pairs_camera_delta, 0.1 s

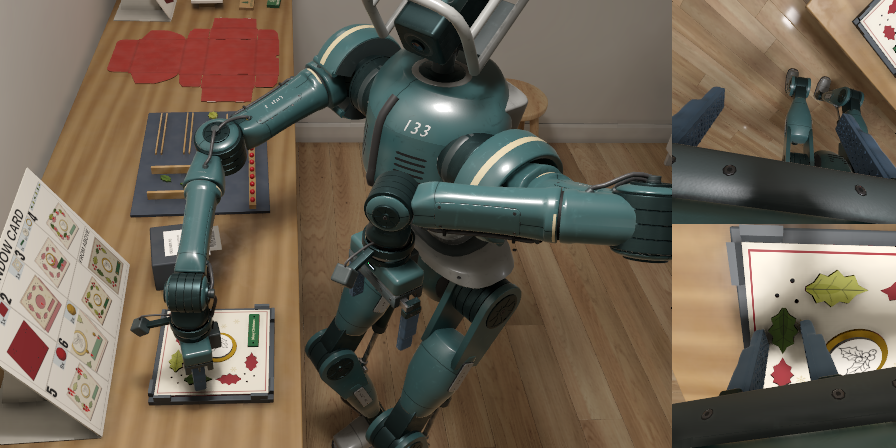R -246 269 1288, -4 76 64, -30 -62 72, 33. L 63 129 1045, -4 76 65, -53 -57 63, 110. Base. Camera 1084, 4 -76 -65

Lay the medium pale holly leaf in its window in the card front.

R: position x=+1 y=-24 z=-9 rotation rx=-0.1 ry=+2.1 rz=+1.8 | L: position x=+0 y=+0 z=+0 | base forward=+0 left=+0 turn_left=+0.0
